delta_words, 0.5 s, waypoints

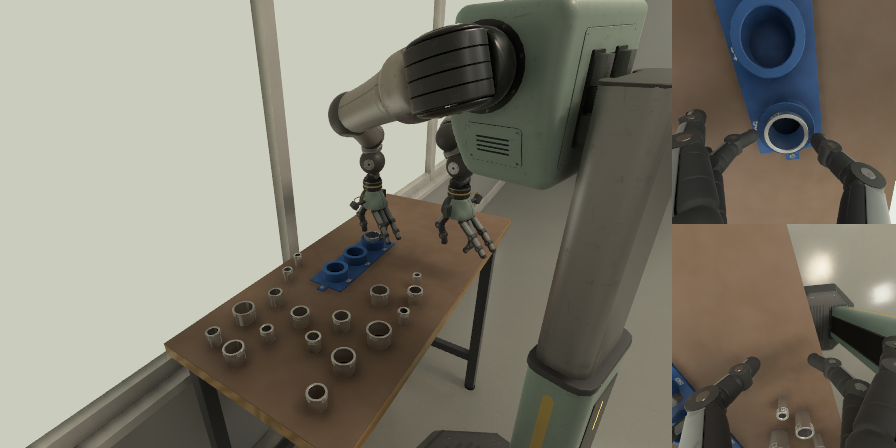R 318 559 979, 2 100 -2, 63 -2 -78, 54, tips 0 -37 145, 23 103 129, 0 35 147, -23 103 129. L 93 584 1126, 0 100 -2, -64 2 77, 59, tips 0 40 145, 23 -90 139, 0 -37 146, -23 -90 139. Base. Camera 645, -2 44 90, 100 5 0

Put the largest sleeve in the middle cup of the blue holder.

R right 0 tipaway 0 close 1t500501500i500501499m500500500r500501499 L left 4 up 22 near 72 tipaway 0 open 14t500506500i500487490m500493500r500490492 B500500500
